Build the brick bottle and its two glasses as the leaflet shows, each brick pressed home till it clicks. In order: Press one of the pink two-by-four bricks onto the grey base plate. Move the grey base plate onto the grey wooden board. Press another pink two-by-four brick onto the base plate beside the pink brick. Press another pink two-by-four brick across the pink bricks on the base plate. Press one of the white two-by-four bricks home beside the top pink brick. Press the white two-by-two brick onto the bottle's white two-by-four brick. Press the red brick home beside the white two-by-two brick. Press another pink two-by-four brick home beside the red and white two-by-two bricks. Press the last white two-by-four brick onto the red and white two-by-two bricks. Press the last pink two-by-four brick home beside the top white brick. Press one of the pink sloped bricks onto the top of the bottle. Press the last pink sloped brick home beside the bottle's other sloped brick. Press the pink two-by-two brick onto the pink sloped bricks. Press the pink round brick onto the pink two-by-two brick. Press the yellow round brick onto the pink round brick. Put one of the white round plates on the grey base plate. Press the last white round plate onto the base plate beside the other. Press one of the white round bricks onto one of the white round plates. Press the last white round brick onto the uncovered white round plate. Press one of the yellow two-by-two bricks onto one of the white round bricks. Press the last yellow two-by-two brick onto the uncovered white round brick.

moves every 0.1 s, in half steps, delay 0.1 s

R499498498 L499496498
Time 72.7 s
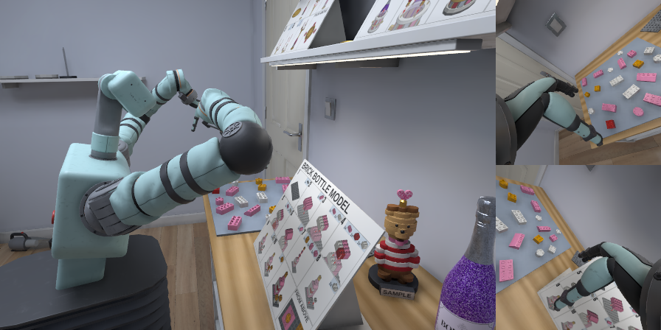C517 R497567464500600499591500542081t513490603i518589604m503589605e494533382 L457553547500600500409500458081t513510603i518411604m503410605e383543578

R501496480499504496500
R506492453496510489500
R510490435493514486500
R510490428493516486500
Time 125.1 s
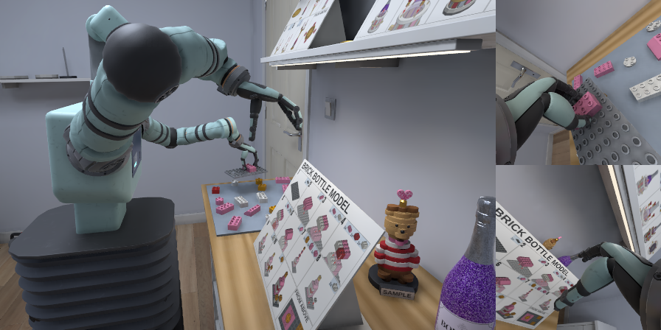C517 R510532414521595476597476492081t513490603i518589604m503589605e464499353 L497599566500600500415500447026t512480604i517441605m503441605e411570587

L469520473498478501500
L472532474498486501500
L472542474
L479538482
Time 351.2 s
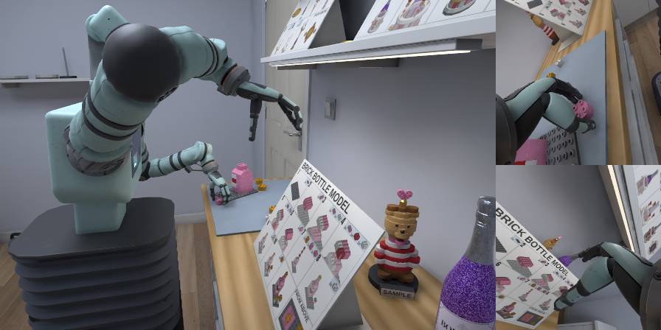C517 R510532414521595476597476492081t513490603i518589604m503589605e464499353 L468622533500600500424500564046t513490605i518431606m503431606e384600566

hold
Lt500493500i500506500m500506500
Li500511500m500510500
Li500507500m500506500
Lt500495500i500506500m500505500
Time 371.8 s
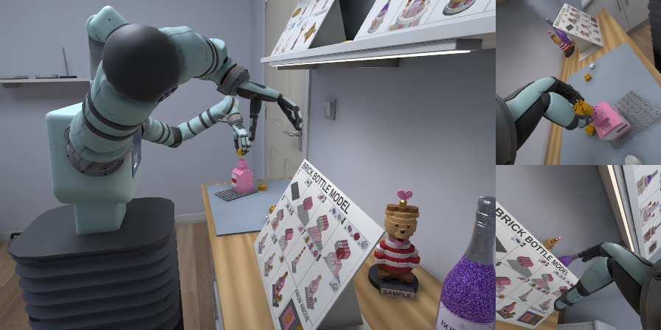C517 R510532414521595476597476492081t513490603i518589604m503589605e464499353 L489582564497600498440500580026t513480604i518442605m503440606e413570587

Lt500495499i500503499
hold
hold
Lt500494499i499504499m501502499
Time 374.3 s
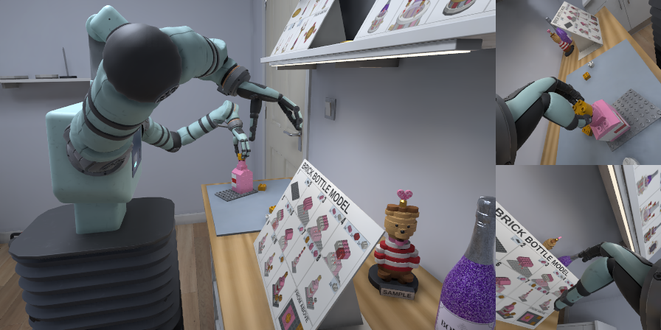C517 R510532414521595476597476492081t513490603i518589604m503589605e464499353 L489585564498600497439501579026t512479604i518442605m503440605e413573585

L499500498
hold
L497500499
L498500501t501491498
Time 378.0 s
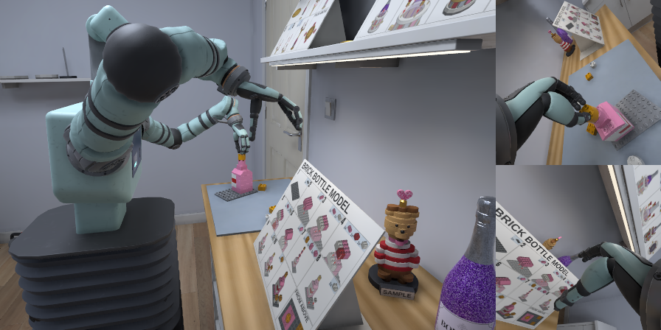C517 R510532414521595476597476492081t513490603i518589604m503589605e464499353 L490580564500600500439500579011t513474605i518450605m503450606e414570587

Lt500495500i500505500m500506500
Lt500495500i500506500m500505500
Lt500495500i500505500
Lt500494500
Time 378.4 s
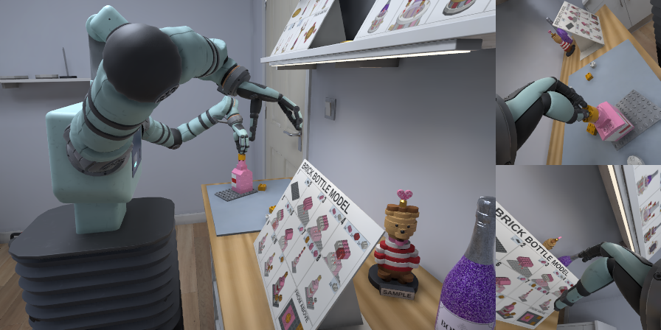C517 R510532414521595476597476492081t513490603i518589604m503589605e464499353 L490580564500600500439500579000t513468605i518455606m503457606e414570587

Lt501489496i499508497m500504498
Lt502482493i498513495m501506497
Lt502480491i498514494m501507496
L498500501t505470482i497522488m501510494
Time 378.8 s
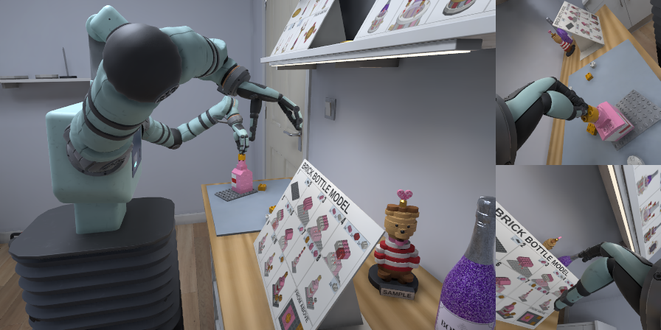C517 R510532414521595476597476492081t513490603i518589604m503589605e464499353 L490580564500600500439500579000t512463604i517458605m504459605e414570587

L498504501t504476487i498517491m500507495
L499506498t505478489i498516492
L499506496t506475485i498517490m501509494
L497508499t507469479i496522486m502514493
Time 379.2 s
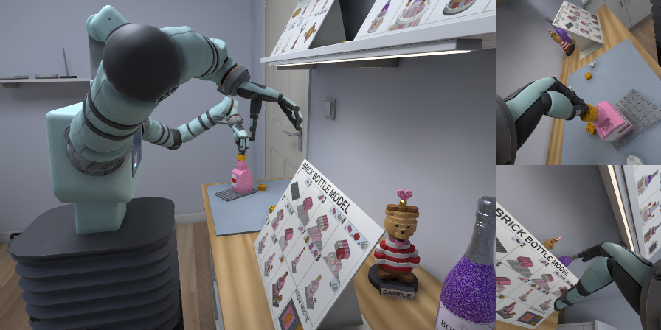C517 R510532414521595476597476492081t513490603i518589604m503589605e464499353 L490582564500600500439500579000t511459603i518462604m503460604e414571586

L497514499t506473483i497519488m501512494
L498518501t505477487i498516491m501510496
L499518503t504482491i498512494m501508497
L499522503t504486494i499509496m501506498
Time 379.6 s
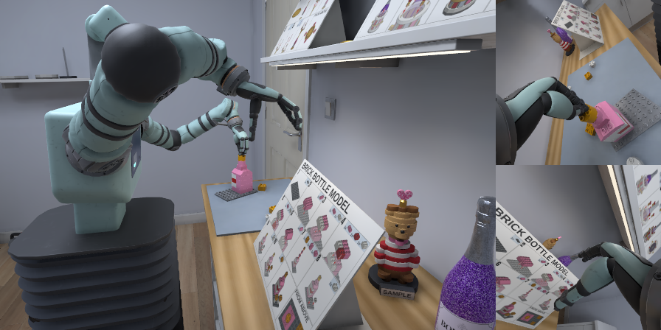C517 R510532414521595476597476492081t513490603i518589604m503589605e464499353 L490583563501600500439500579000t511460603i518463604m503462604e413572586

L501522504t503490496i499506497m501503499
L501522504t504489495i499507497m501503499
Lt503494498i500504498m500502499
Lt503497499i501502499m500501500
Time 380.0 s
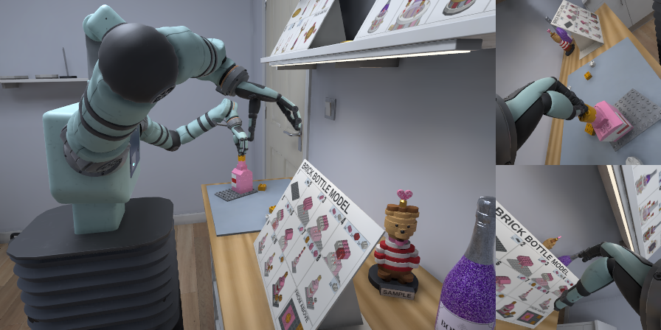C517 R510532414521595476597476492081t513490603i518589604m503589605e464499353 L489583563501600500438500579000t510460603i517463604m504462604e413573586

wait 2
L501512504
L501500504
L501492504
L499484503
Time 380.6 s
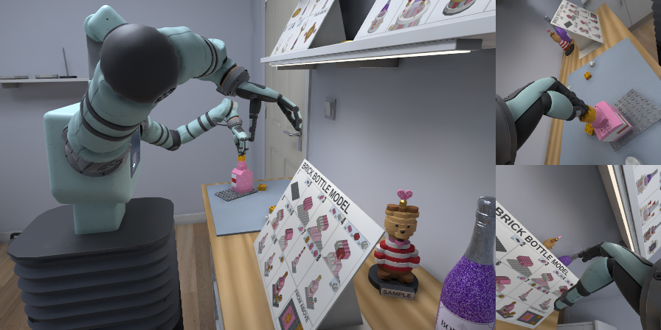C517 R510532414521595476597476492081t513490603i518589604m503589605e464499353 L490583564500600500439500579000t511461603i518463604m503462604e413571586

L496484499
Lt502501501i500497501m500497500
hold
hold
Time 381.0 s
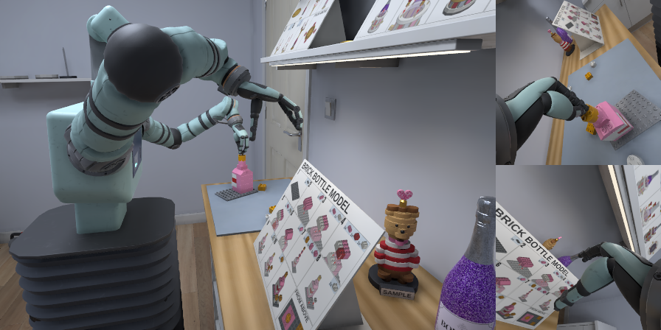C517 R510532414521595476597476492081t513490603i518589604m503589605e464499353 L489581564500600500439500579000t511461603i518461604m503460605e413570587

Lt502501500
hold
L505486496500496500500t502506501i500495501m500496501e513500495
L514474491500492500500t502517503i501484503m500489501
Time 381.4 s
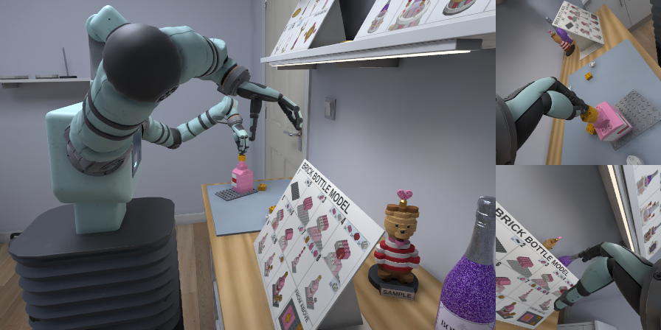C517 R511532414521595476597476492081t513490603i518589604m503589605e464499353 L490581564500600500438500579000t511461603i518461605m503459605e414570587

L521480488500482500500t502526501i500474501m500479501
L525492487500472500500t502524501i500476501m500479500
L525498487499468498500i499482498m500484499
L523502487499468498500i499492498
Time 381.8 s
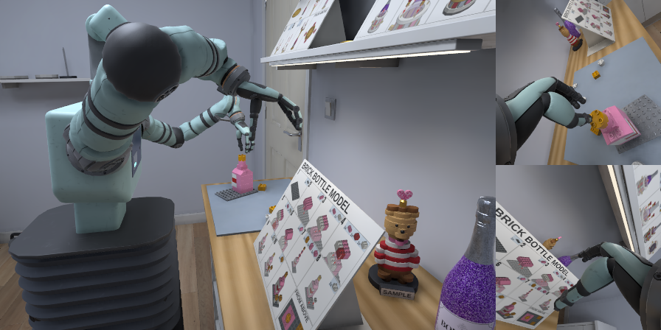C517 R510532414521595476597476492081t513490603i518589604m503589605e464499353 L495578562499600500427500568035t513485605i518437607m503438606e417570586

L523502487500468500500i500497499
L525502487500466500500
L524502485501466497500e516510490
L524500485501468497500
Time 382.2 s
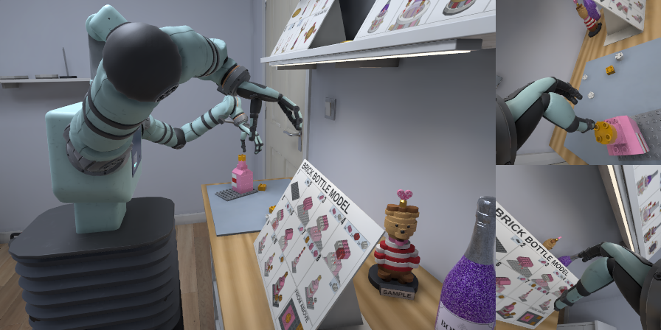C517 R510532414521595476597476492081t513490603i518589604m503589605e464499353 L501579559499600499412500547044t512489605i518432605m503432605e420571585

L523502487500468500500
L523504487500468500500
L525502487499466498500
L525502487499466498500
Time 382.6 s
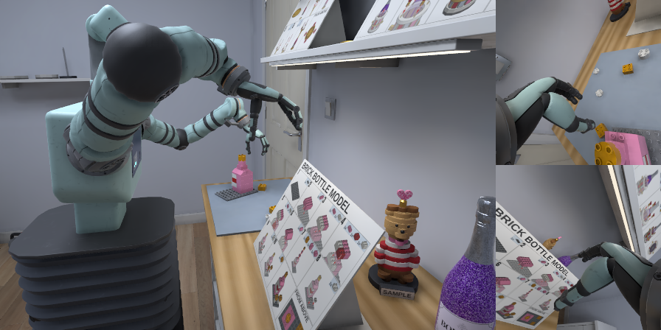C517 R510532414521595476597476492081t513490603i518589604m503589605e464499353 L507580556499600499403500524044t512489605i518432605m503432605e424570583

L525502487502468499500e529506485
L525504487502468499500
L525504487499468498500
L523504487499468498500
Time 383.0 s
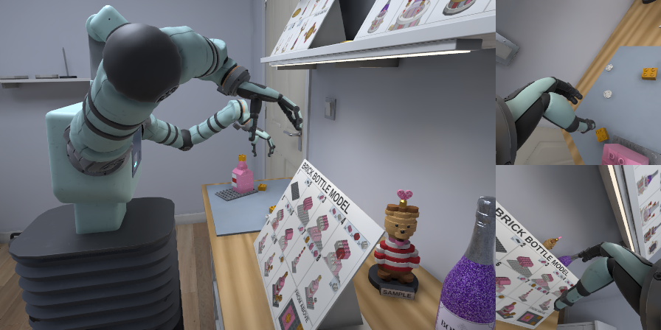C517 R511532414521595476597476493081t513490603i518589604m503589605e464499353 L513582554500600499400500498044t512489605i518432605m503432605e430571580

L523504487502468499500
L523504487502466499500
L524506489500466500500
L522506490500468500500
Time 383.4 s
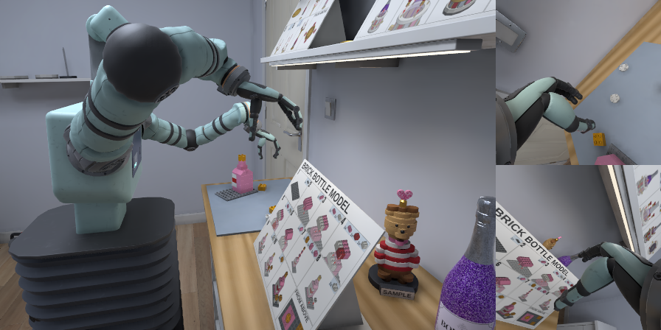C517 R510532414521595476597476492081t513490603i518589604m503589605e464499353 L519583551500600500404500473044t512489605i518432605m503432605e437570576

L522506490500468500500
L523508487499468498500
L521510486501468497500
L519510489502468499500
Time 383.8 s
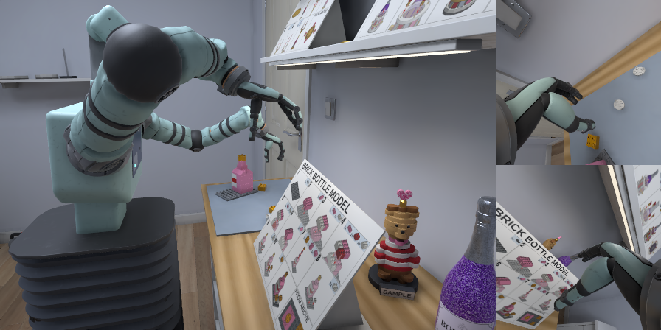C517 R511532414521595476597476492081t513490603i518589604m503589605e464499353 L524586549500600499413500450044t512489605i518432605m503432605e444570571

L519510489500466500500
L519514487500466500500
L517516489502468499500
L516518492502468499500
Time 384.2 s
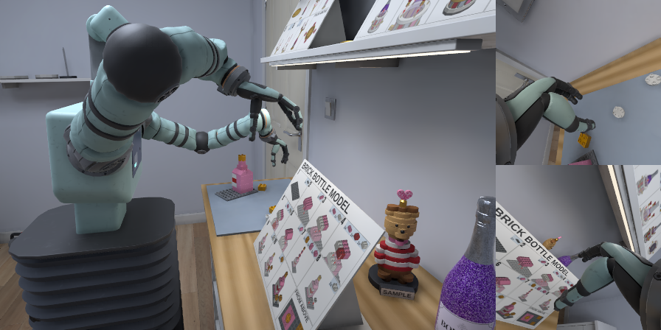C517 R511532414521595476597476492081t513490603i518589604m503589605e464499353 L529589546500600499429499430044t512489605i518432605m503432605e451571563

L514520493500468500500
L514522491500468500500
L512522491501468497500
L508524493501468497500
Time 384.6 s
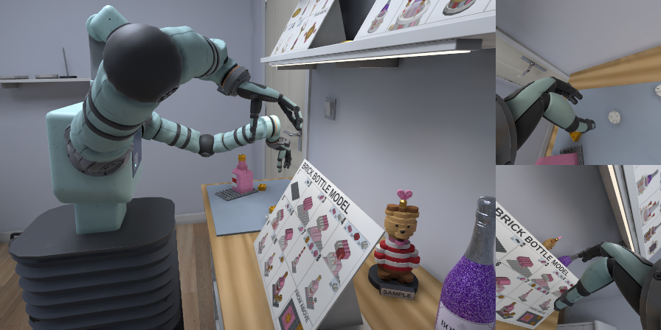C517 R511532414521595476597476492081t513490603i518589604m503589605e464499353 L533594545499600500446499416044t512489605i518432605m503432605e455572557

L504526494500468500500
L501528497500468500500
L500548500499478498500
L500572500
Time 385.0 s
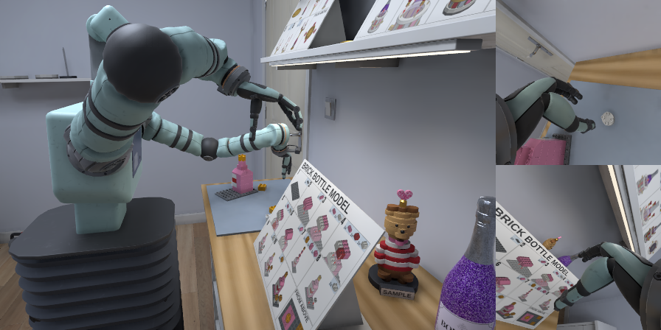C517 R511532414521595476597476492081t513490603i518589604m503589605e464499353 L535602544500600499470500405044t512489605i518432605m503432605e458575548

L498568501
L496550501
L496526501
L496506501
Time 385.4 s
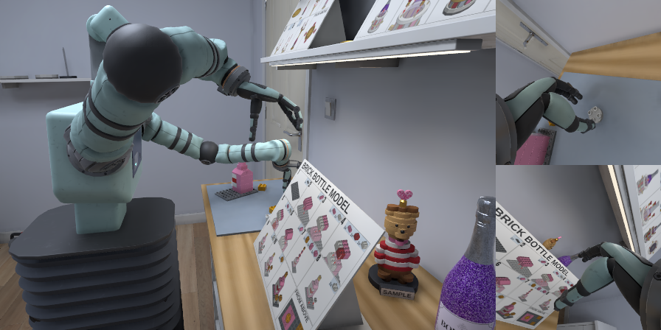C517 R511532414521595476597476492081t513490603i518589604m503589605e464499353 L535615544500600500472500404044t512489605i518432605m503432605e457577547

L496498501500500500500
hold
hold
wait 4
L499506498
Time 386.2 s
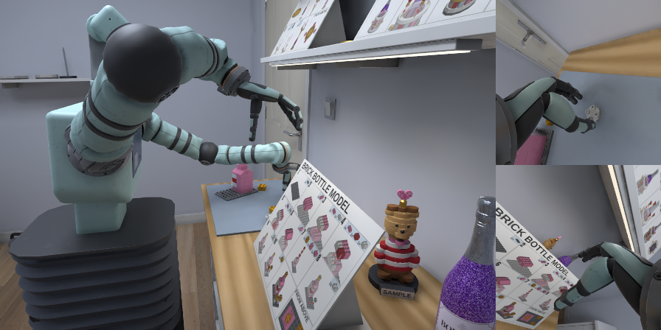C517 R511532414521595476597476492081t513490603i518589604m503589605e464499353 L535616544500600500472500404044t512489605i518432605m503432605e457577548

L501518497
L502524499
L502524499
L499520498
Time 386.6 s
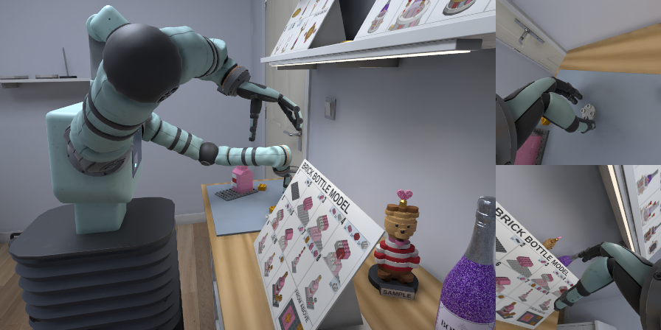C517 R511532414521595476597476492081t513490603i518589604m503589605e464499353 L535620544500600500472500404044t512489605i518432605m503432605e457578546

L499512498500500500500
L499504498
L497502499
hold
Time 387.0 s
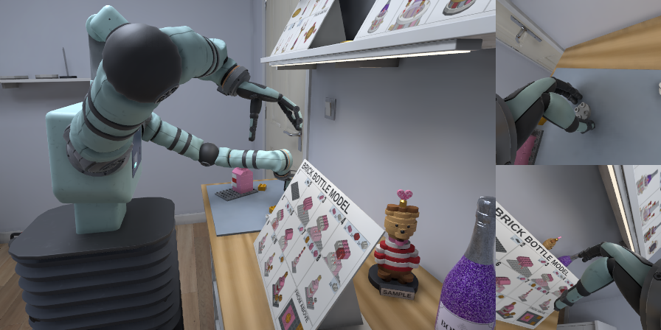C517 R510532414521595476597476492081t513490603i518589604m503589605e464499353 L536623543500600500472500404044t512489605i518432605m503432605e457578545

Li500501500
Lt501497500i500503500m500502501
Lt501494500i500508500m500505501
Lt501495500i500505500m500505500
Lt501495500i500505500m500506500
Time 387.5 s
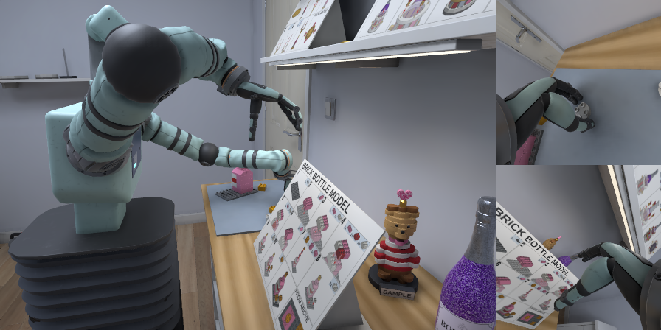C517 R510532414521595476597476492081t513490603i518589604m503589605e464499353 L536623543500600500471500404037t512486605i518437606m503434606e457578545

Lt501495500i500505500m500506500
Lm500505500
Lt501492498i500505499m501503499
Lt502476493i499515495m501508497
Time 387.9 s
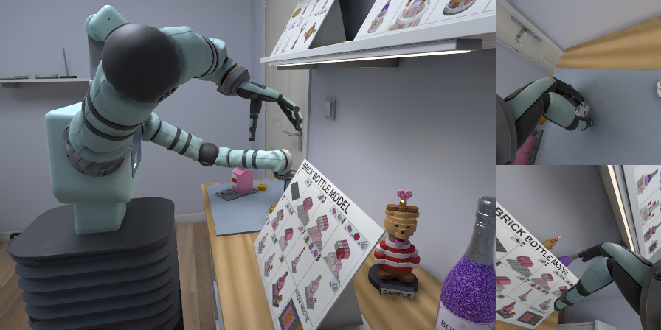C517 R510532414521595476597476492081t513490603i518589604m503589605e464499353 L536623543500600500471500404029t512483605i518441605m503441605e457578545

Lt504466487i499521492m501511496
Lt503474491i499516495m500510497
Lt502480493i500511497
Lt501484495i500508498m500506498
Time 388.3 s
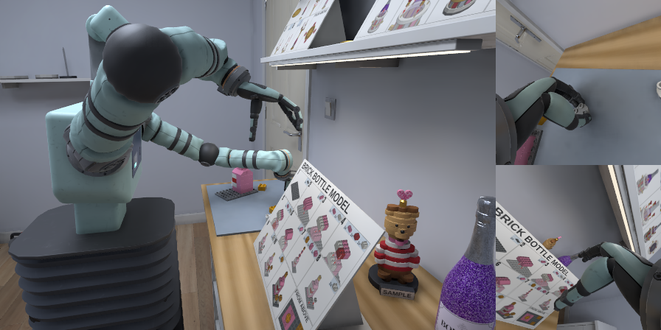C517 R511532414521595476597476492081t513490603i518589604m503589605e464499353 L536623543500600500471500404021t513477603i518446604m503441605e457578545

Lt500493498i500503499m500504499
L496492501t499515504i500488503m500495502
L496486501t499515505m500494503
L498484501
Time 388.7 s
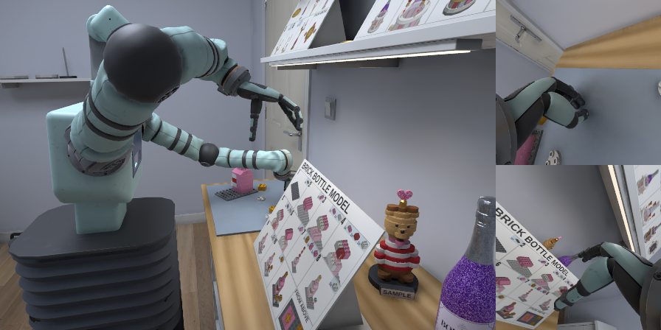C517 R511532414521595476597476492081t513490603i518589604m503589605e464499353 L536622543500600500472500404019t513476603i518444605m503443605e457578546

L497482499
L497480499e506490504
L498480501t500501500
L498486501
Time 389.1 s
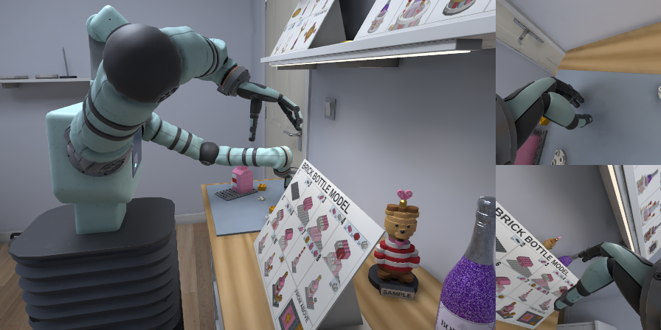C517 R511532414521595476597476492081t513490603i518589604m503589605e464499353 L536619543500600500472500404025t513479605i518442605m504442606e458577547

hold
hold
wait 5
L477488500500508500500t500502500i500498500m500498499
L455478499500516500500t500507500i500493500m500493499
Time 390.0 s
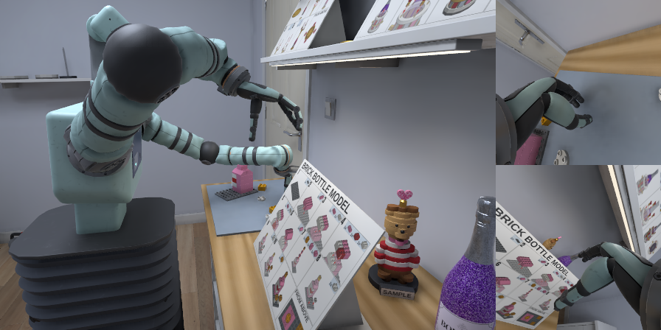C517 R511532414521595476597476492081t513490603i518589604m503589605e464499353 L535618543500600500471500404026t513480604i518442605m504442606e456578548

L440480498500522500500t500509500i500491500m500491500
L429490498500524500500
L423498498500524500500e438526548
L425502497501524502500
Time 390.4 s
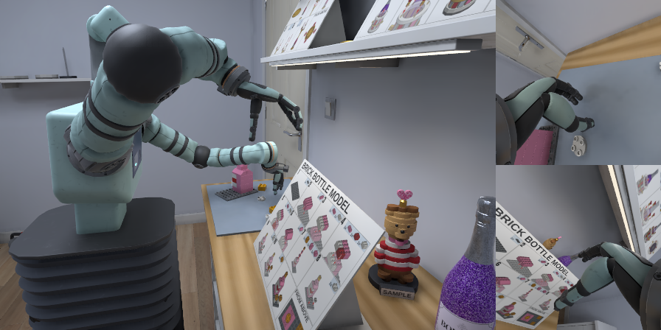C517 R510532414521595476597476492081t513490603i518589604m503589605e464499352 L524615542501600500457500410041t513487605i518434605m503434605e447584555

L442502498501520502500
L459502498499514503500
L478500499
hold
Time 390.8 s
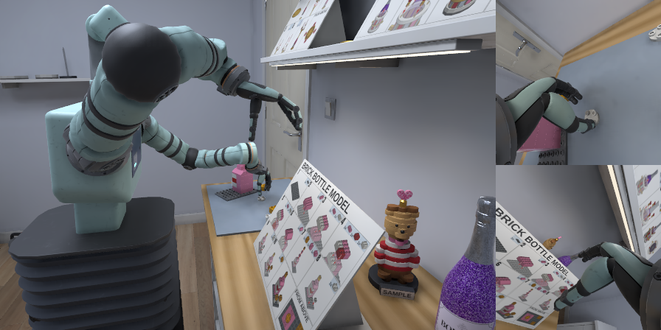C517 R510532414521595476597476492081t513490603i518589604m503589605e464499353 L511616542501600500444500417044t513489604i518433605m503432605e436587564

hold
hold
L496496499
hold
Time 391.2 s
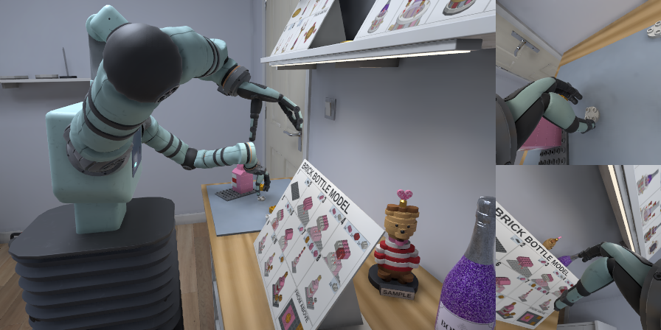C517 R511532414521595476597476492081t513490603i518589604m503589605e464499353 L511616542500600499444500417044t513489604i518433605m503432605e436587564

hold
L498498501500502500500
hold
hold
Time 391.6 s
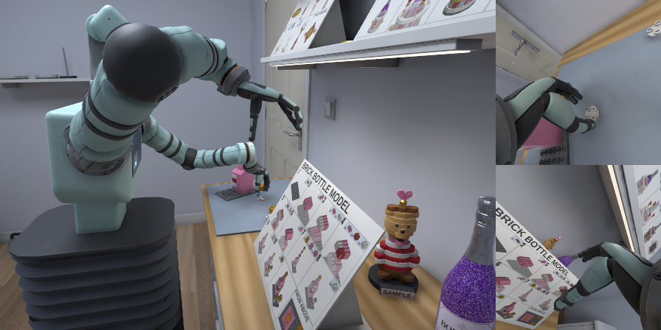C517 R511532414521595476597476492081t513490603i518589604m503589605e464499353 L510616542500600500443500418044t513489604i518433605m503432605e436587564

L497504499
L497512497
L497518497500502500500
L497522497
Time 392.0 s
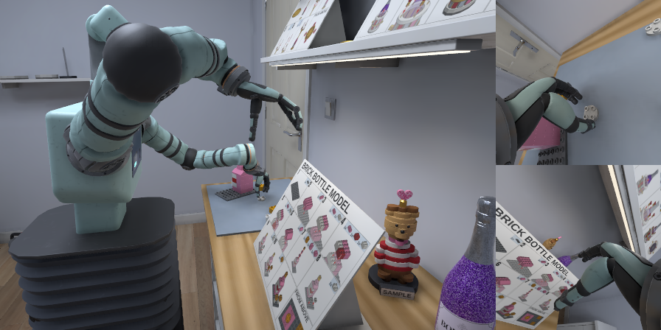C517 R511532414521595476597476492081t513490603i518589604m503589605e464499353 L510618541500600500443499418044t513489604i518433605m503432605e435588564

L497518499
L498512501
L498504501
hold
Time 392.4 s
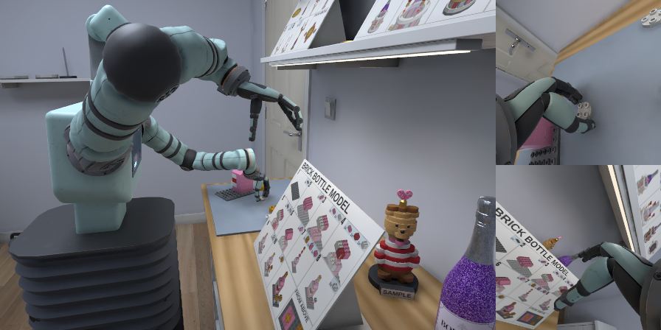C517 R511532414521595476597476492081t513490603i518589604m503589605e464499353 L510622541500600500442499418044t513489604i518433605m503432605e434588564

L497498499502502499500
hold
L498496501
hold
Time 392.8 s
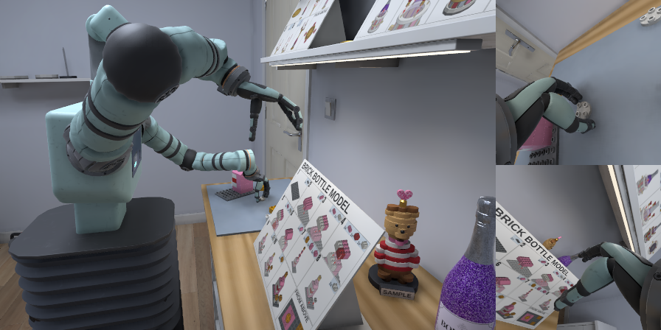C517 R511532414521595476597476492081t513490603i518589604m503589605e464499353 L510622541500600500442500419044t513489604i518433605m503432605e434588564

hold
hold
hold
L498496501
hold
hold
L498498501
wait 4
L498498501497500499500t500497500i500502500m500502500
Lt500495500
L496500501t501482497i500510499m500506499
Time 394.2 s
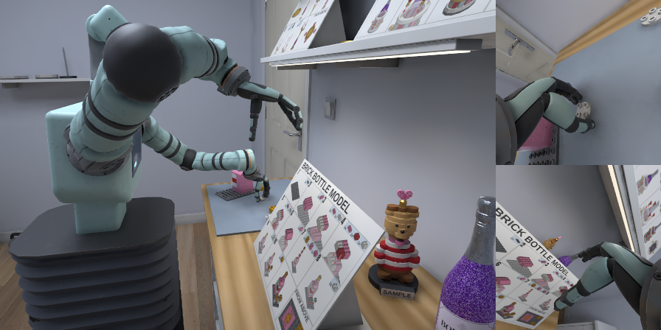C517 R511532414521595476597476492081t513490603i518589604m503589605e464499353 L510623541500600499442500419040t513487604i518434605m503434605e434588564

L496504501t502470491i500519496m500510497
Lt503469489i499521495m500513497
Lt499510502i500496501m500500501
Lt499517503i500492502
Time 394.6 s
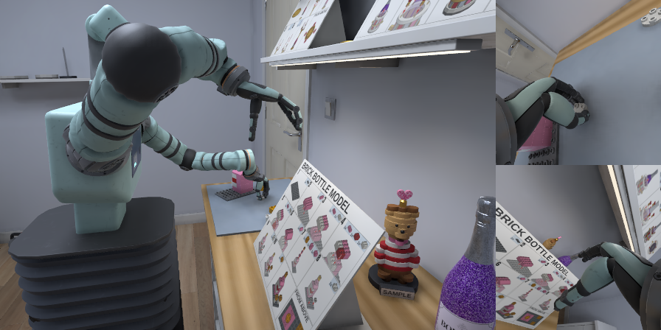C517 R510532414521595476597476492081t513490603i518589604m503589605e464499353 L510623542500600499442500419009t514466600i517448603m503442604e434588564

Lt498520505m500495502
Lt499510501i500492501m500496501
Lt500499501i500501501m500502501
Lt500496500i500502500m500501500
Lt500491499i500505500m500502500
Lt501488498i500507499m500503499
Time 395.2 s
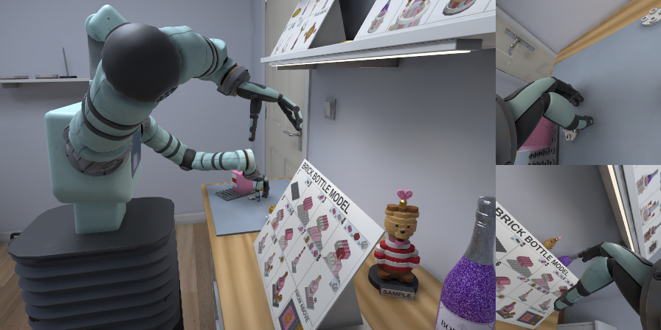C517 R510532414521595476597476492081t513490603i518589604m503589605e464499353 L510623542501600499442500419031t513482605i518439606m503439605e434588564

hold
Lm500503500
Lt499506501i500501500m500501501
hold
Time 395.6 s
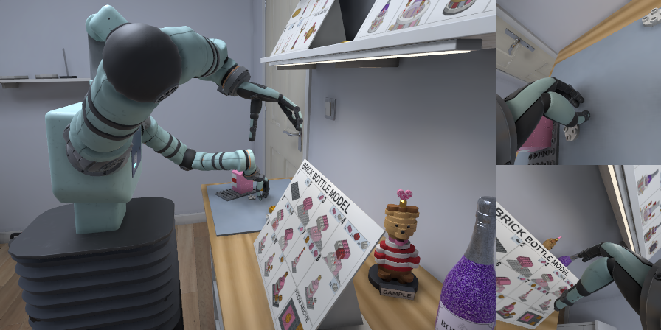C517 R511532414521595476597476492081t513490603i518589604m503589605e464499353 L510623542501600500442500419017t514472603i518442605m503442605e434588564

Li500501500
hold
Lm500501500
Lt500503501
Li500502500
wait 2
Lt500504500
